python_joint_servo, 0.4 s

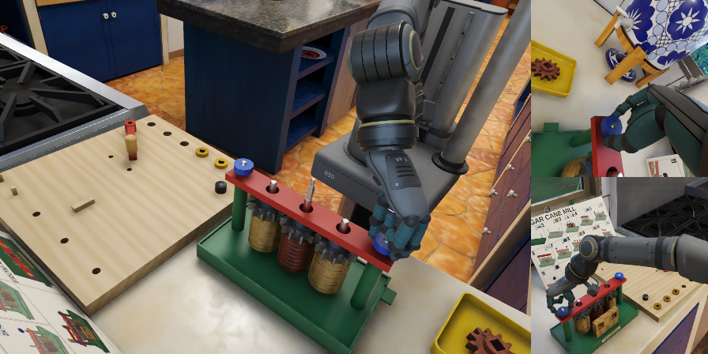R joints 1 16 20 90 23 48 -50, 504 204 161, 0 0 -100, 57 82 0, 13, tips 8 21 105, 17 55 106, 5 38 59. Torso joints 532. Base. Camera 846 267 471, -63 -48 -61, -67 74 11
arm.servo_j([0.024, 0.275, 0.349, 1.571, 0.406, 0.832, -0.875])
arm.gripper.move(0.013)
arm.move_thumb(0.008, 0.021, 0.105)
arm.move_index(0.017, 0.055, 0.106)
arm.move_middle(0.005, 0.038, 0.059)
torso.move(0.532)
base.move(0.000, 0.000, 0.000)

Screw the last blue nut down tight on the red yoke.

arm.servo_j([0.024, 0.274, 0.349, 1.572, 0.405, 0.832, -0.874])
arm.gripper.move(0.015)
arm.move_thumb(0.014, 0.017, 0.105)
arm.move_index(0.012, 0.058, 0.105)
